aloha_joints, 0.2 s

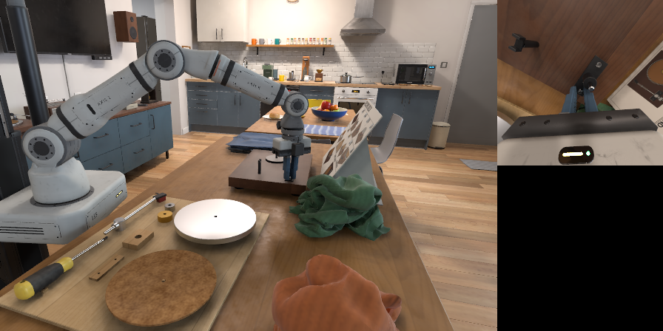R joints -8 51 63 0 66 -108, 740 99 62, 0 0 -100, 90 44 0, 13. Torso joints 405. Base. Camera 649 -790 401, -4 94 -33, 100 5 2
[-0.146, 0.883, 1.101, -0.002, 1.156, -1.884, 0.12, 0.405, 0.000, 0.000, 0.000]

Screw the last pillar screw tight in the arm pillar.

[-0.146, 0.884, 1.100, -0.002, 1.156, -2.005, 0.12, 0.405, 0.000, 0.000, 0.000]
